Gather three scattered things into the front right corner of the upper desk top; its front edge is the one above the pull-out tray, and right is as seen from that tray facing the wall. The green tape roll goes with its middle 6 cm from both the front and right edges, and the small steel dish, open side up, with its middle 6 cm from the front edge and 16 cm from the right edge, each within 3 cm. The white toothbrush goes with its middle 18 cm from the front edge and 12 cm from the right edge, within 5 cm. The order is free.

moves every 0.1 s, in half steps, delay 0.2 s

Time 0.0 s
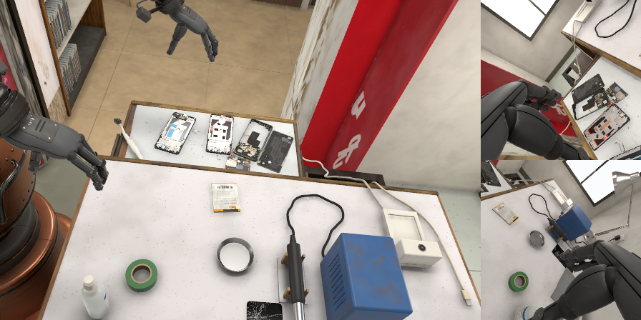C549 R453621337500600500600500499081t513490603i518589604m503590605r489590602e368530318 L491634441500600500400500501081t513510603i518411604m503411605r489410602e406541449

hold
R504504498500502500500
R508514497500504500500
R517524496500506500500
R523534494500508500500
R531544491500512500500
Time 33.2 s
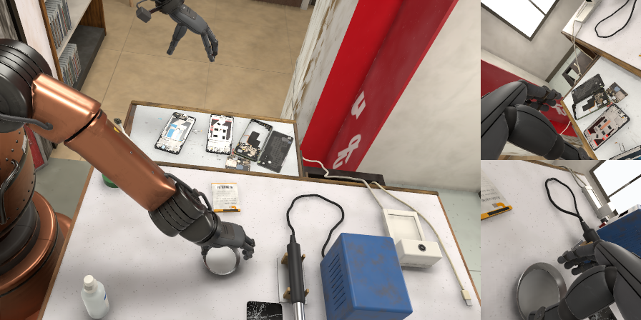C549 R520683342500600500598500520073t512499604i518583605m503586605r489585602e437589345 L491634441500600500400500501081t513510603i518411604m503411605r489410602e405541449

Ri501506498m500507499r500506498
Ri500506498m500507498r500505498
Ri500505498m500506498
Rr500502500
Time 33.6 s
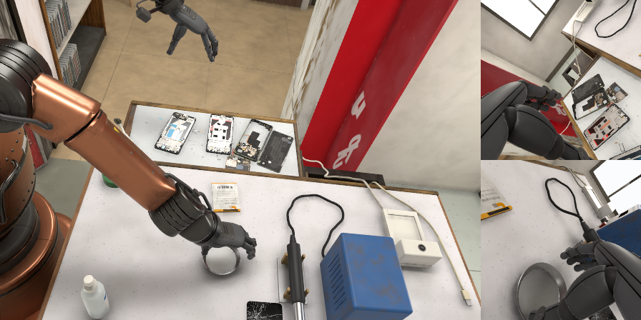C549 R520683342500600500598500520080t512499604i519590602m503594604r489592599e437589345 L491634441500600500400500501081t513510603i518411604m503411605r489410602e405541449

Ri500503499m500503500
Ri500501500r500501500
Ri500501500r500502500
Ri500501500m500502500
R498500498i500502499r500502500
R494502497i500502499m500503499r500502499
R492506497i500502499r500502499
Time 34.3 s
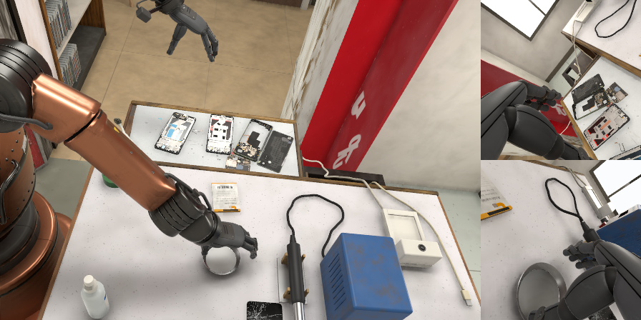C549 R520683342500600500598500520081t512499604i519596601m503600603r489596599e437589345 L491634441500600500400500501081t513510603i518411604m503411605r489410602e405541449

R492508497i500501500m500502500r500502499
R492512495
R494516495t500501500i500501500m500501500r500501500
R496516498t501500500i500502499m500502500
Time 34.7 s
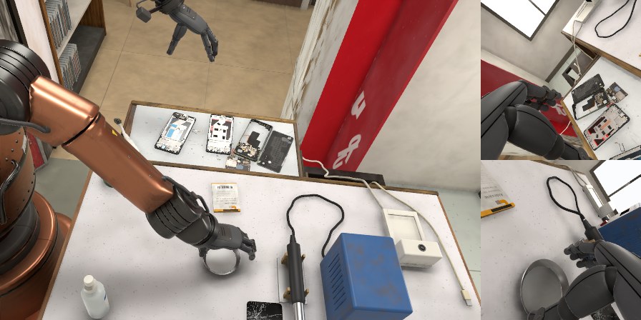C549 R518684342500600500598500520081t512499604i519598600m503603602r489599598e437589343 L491634441500600500400500501081t513510603i518411604m503411605r489410602e405541449

R498514500t500499500i500503499r500501500
R500510502i500503499r500501500
R500508502t500498500r500501500
R500506500t500498500i500501500r500501500
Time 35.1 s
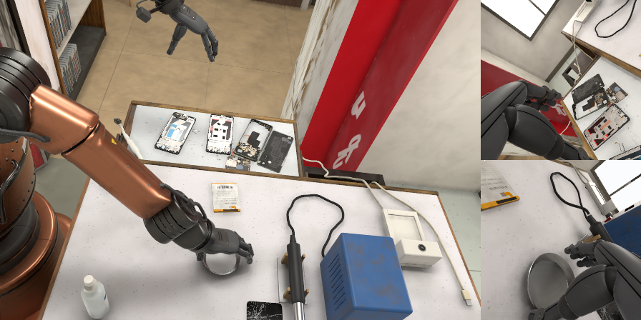C549 R518688341500600500598500520081t513498604i519600599m503605602r489600598e437591342 L491634441500600500400500501081t513510603i518411604m503411605r489410602e405541449

R498506498t500497500i501502499r500501500
Rt499497500
Rt499496499
Rt499496499
